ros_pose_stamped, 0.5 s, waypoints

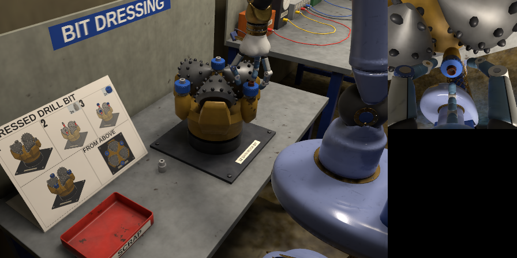R 384 -139 284, 0 0 -100, -79 -61 0, 66, tips 0 -41 147, 36 20 147, -36 20 147. Base. Camera 65 785 758, 41 -72 -56, -87 -49 0
pose: {position: {x: 0.3837, y: -0.1394, z: 0.2839}, orientation: {x: -0.898, y: 0.439, z: 0.001, w: 0.000}}
gripper: {position: 0.0657}
thumb: {thumb_x: 0.0000, thumb_y: -0.0409, thumb_z: 0.1469}
index: {index_x: 0.0356, index_y: 0.0199, index_z: 0.1470}
middle: {middle_x: -0.0356, middle_y: 0.0200, middle_z: 0.1470}
base: {forward: 0.0000, left: 0.0000, turn_left: 0.000}

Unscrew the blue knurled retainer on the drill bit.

pose: {position: {x: 0.3839, y: -0.1393, z: 0.2669}, orientation: {x: -0.614, y: 0.789, z: 0.001, w: 0.001}}
gripper: {position: 0.0661}
thumb: {thumb_x: 0.0000, thumb_y: -0.0407, thumb_z: 0.1469}
index: {index_x: 0.0359, index_y: 0.0201, index_z: 0.1471}
middle: {middle_x: -0.0359, middle_y: 0.0202, middle_z: 0.1471}
base: {forward: 0.0000, left: 0.0001, turn_left: 0.000}
